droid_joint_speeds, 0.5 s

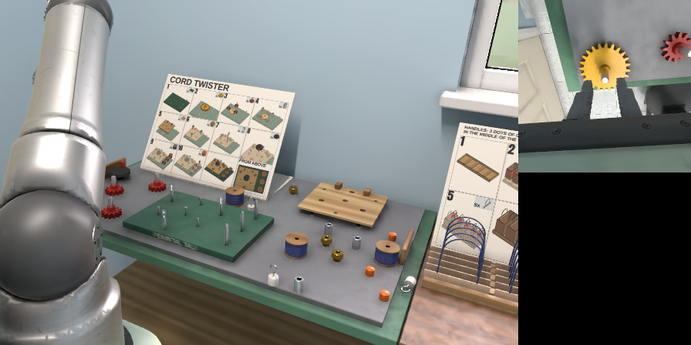R joints -34 51 24 75 -22 58 62, 462 469 99, 0 0 -100, 0 -100 0, 30. Torso joints 480. Base. Camera -250 -387 539, 84 40 -38, 44 -89 5

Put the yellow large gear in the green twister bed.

[-0.02, 0.08, -0.04, 0.03, -0.02, -0.12, 0.02, 0.72, 0.000, 0.000, 0.000, 0.000]
